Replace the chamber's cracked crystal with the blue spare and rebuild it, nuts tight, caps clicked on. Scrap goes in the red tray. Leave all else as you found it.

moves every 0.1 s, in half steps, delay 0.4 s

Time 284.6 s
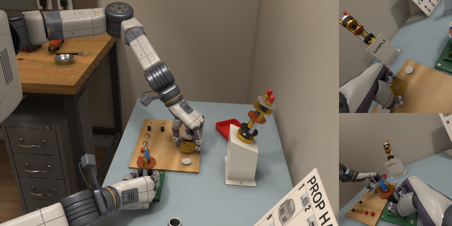C530 R483653437515536592599488488007t522531624i517563625m506543572r490540564l479539558e381638354 L512658477502600498415503552028t515484624i515424625m507457571r490460563l479461557e455587562

Li501513498m500500497l500500498
hold
L503498501t501486498i501515497m500500497r500499497l500499498
L503492501t501485498m500500497
L504480498
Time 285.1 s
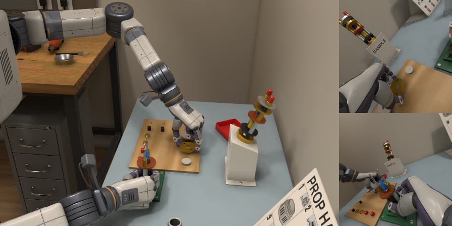C530 R483653437515536592599488488007t522531624i517563625m506543572r490540564l479539558e381638354 L512658477502600498415503552028t515484624i516424626m507457568r490460560l479460554e455587562

L504470498m500499498r500499499l500499499
L502454495501502502500
L497444490501504502500r499499499l500499499e498466501
L489430479502510499500e497458499
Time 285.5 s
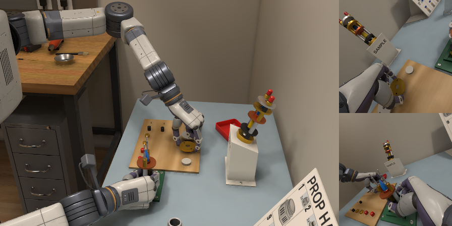C530 R483653437515536592599488488007t522531624i517563625m506543572r490540564l479539558e381638354 L511657477502600498415503552028t515484624i515424625m507456564r490459557l479460552e455586562

L477422464500518500500e500458491
L464420447501528502500e500458487
L455424433501534502500e503462476
L448432423500540500500e506470468
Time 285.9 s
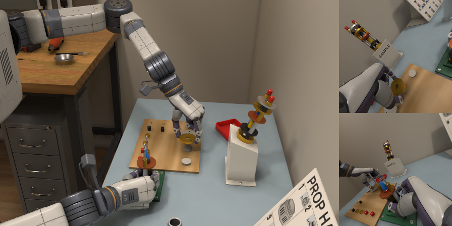C530 R483653437515536592599488488007t522531624i517563625m506543572r490540564l479539558e380638355 L511647476502600499416502554029t515484624i515424625m507456563r490458556l478459551e454580563

L442442417500542500500e508478462
L439454416501544502500e510484457
L441464415501544502500e511492452
L447476422498540501500e511500452
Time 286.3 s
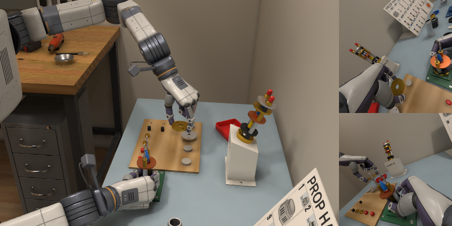C530 R483653437515536592599488488007t522531624i517563625m506543572r490540564l479539558e380638355 L503631465502600499428502569029t515484624i515424625m507455563r490458556l478458551e455573558

L455488433498534501500e510506457
L466502450500526500500e508508462
L477514464501518502500e506512472
L489522479501510502500e505516484
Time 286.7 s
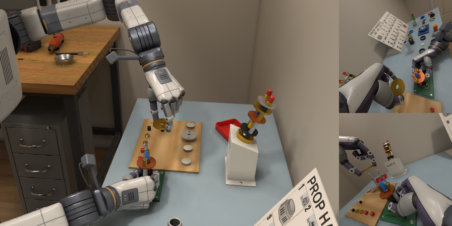C530 R483653437515536592599488488007t522531624i517563625m506543572r490540564l479539558e380638355 L490621448501600499452502588029t515484624i515424625m507455563r490458556l478458551e457570549

L499520489e503508492
L503512496498502501500
L504508500
hold
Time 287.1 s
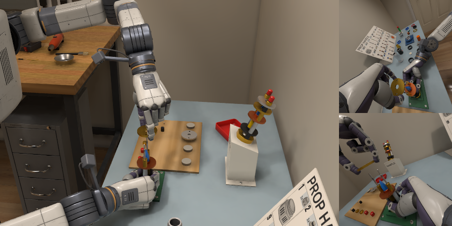C530 R483653437515536592599488488007t522531624i517563625m506543572r490540564l479539558e380638355 L483622439501600499467501594029t515484624i515424625m507455563r490458556l478458551e458573543

hold
hold
hold
L506504499500498500500
